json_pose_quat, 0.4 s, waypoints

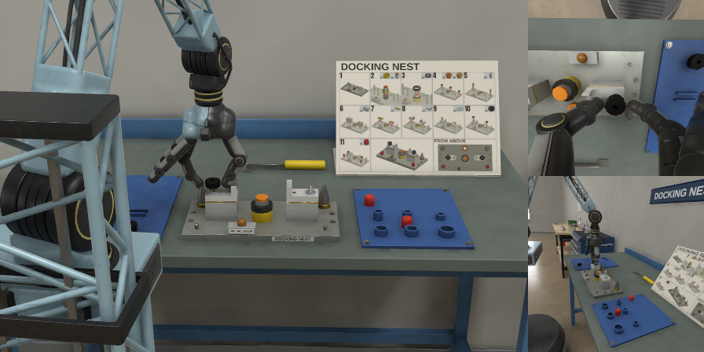R 530 -136 102, 0 0 -100, -5 100 0, 39, tips 0 -32 176, 30 125 157, 0 29 178, -30 124 157. Base. Camera -911 -462 750, 91 13 -40, 14 -99 -1
{"arm": {"position": [0.530, -0.136, 0.102], "rotation": [0.001, 0.026, -1.000, -0.001], "gripper": 0.039, "thumb": [0.000, -0.032, 0.176], "index": [0.030, 0.125, 0.157], "middle": [0.000, 0.029, 0.178], "ring": [-0.030, 0.124, 0.157]}, "base": [0.000, 0.000, 0.000]}

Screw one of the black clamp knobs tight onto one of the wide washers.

{"arm": {"rotation": [0.001, 0.398, -0.917, 0.000], "gripper": 0.032, "thumb": [0.000, -0.027, 0.176], "middle": [0.000, 0.025, 0.178]}}
